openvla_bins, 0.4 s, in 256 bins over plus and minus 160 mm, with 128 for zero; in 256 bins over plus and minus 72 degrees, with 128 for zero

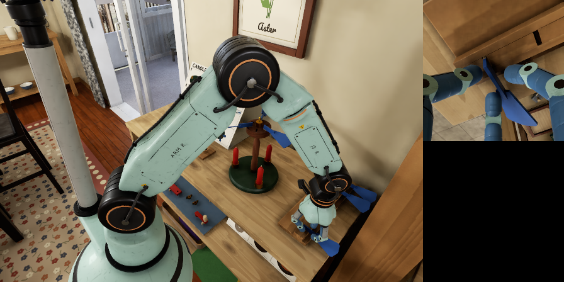R 302 271 754, 6 77 64, 97 12 -23, 26, tips 0 -21 146, 18 11 147, -18 10 146. Base. Camera 735, -2 -79 -62

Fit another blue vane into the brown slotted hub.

128 128 128 128 128 128 21 128 135 128 122 125 128 133 125 128 128 128 128
